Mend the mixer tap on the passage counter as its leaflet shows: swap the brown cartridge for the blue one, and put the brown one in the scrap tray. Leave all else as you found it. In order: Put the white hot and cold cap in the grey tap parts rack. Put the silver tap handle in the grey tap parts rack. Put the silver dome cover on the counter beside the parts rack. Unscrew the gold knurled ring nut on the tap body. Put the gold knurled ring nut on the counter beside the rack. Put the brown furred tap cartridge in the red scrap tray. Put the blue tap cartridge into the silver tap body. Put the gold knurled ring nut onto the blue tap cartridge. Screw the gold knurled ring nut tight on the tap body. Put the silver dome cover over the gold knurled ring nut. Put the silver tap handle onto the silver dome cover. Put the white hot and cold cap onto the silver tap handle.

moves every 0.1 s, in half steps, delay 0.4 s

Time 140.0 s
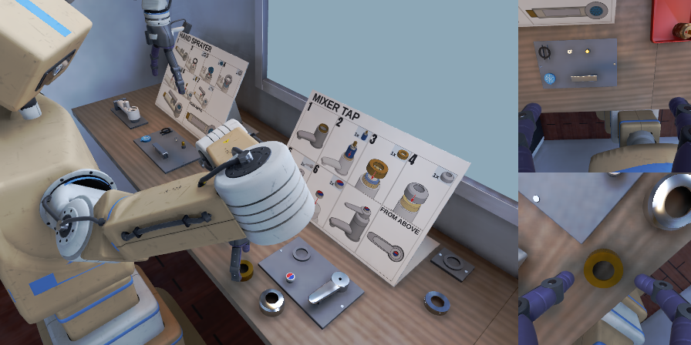C538 R491662376500600500481500402061t500461646i500539647e501569328 L438603482500600500563500422126t500575646i500426647e382541474

R498508500
hold
hold
hold
R496498502t500505500i500495500
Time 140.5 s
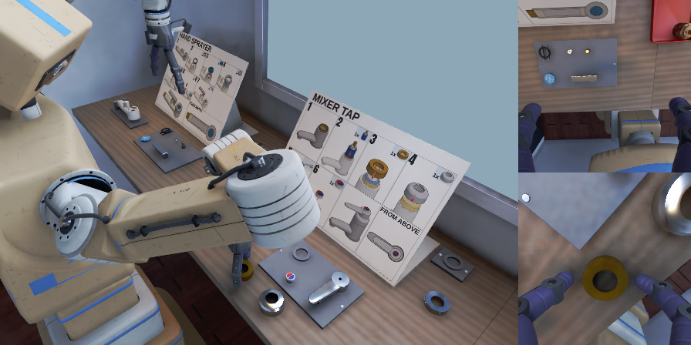C538 R491667376500600500481500402061t500461646i500539647e503573330 L438603482500600500563500422126t500575646i500426647e382541474

R496500502
R496500500t500505500i500495500
Rt500505500i500495500
Rt500505500i500495500
Rt500505500i500495500
Rt500505500i500494500
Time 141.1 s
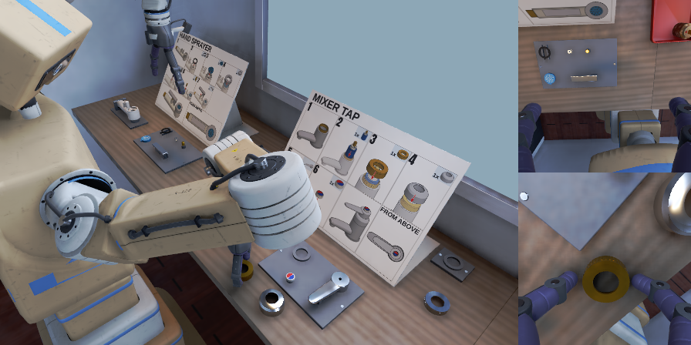C538 R491667376500600500481500402053t500465646i500535647e504573330 L438603482500600500563500422126t500575646i500426647e382541474

Rt500502500i500499500
Rt500510498i500485496
Rt500520493i500470489
Rt500527489i500460482
R496492500
R496488500t500527489i500460482
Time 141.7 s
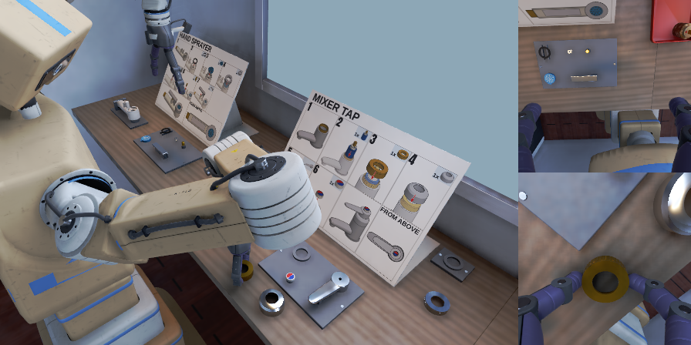C538 R491667376500600500481500402042t500471646i500530647e504573330 L438603482500600500563500422126t500575646i500426647e382541474

R498484500
R498480500t500526490
R496472500
R496466500
R496466500
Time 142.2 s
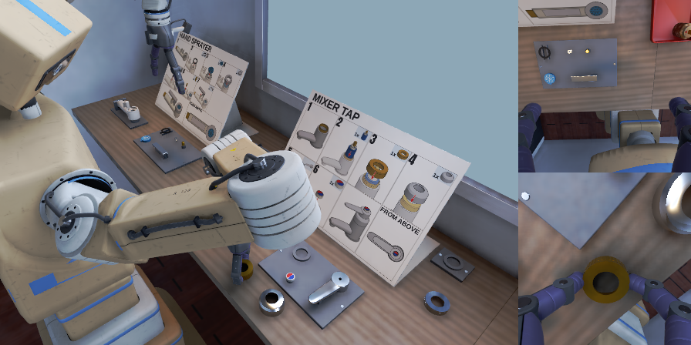C538 R491666376500600500481500402039t500473645i500529646e503572329 L438603482500600500563500422126t500575646i500426647e382541474

R498468502
R498478502
hold
hold
hold
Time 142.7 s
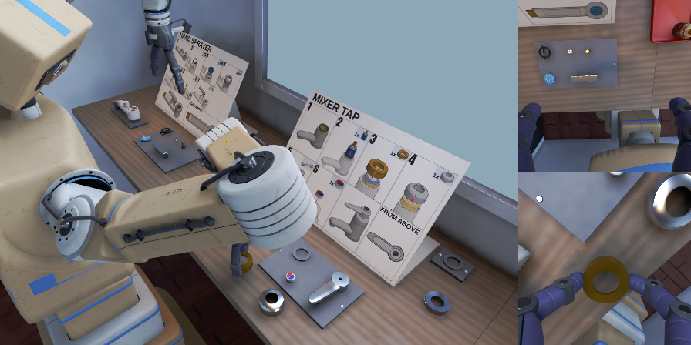C538 R491658376500600501481501402039t500473645i500529646e501569327 L438603482500600500563500422126t500575646i500426647e382541474

R498488502500492500500
R500478504500482500500
R502468506500474500500
R502462508500468500500
R504458508500466500500
R504458508500464500500
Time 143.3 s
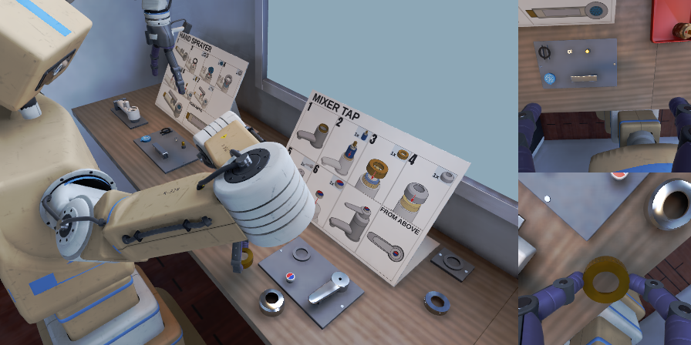C538 R491655377500600500487500401039t500473645i500529646e500568327 L438603482500600500563500422126t500575646i500426647e382541474

R504458510500464500500
R502456510500464500500
R502458510500464500500
R504462510500466500500e486476509
R504464512500466500500
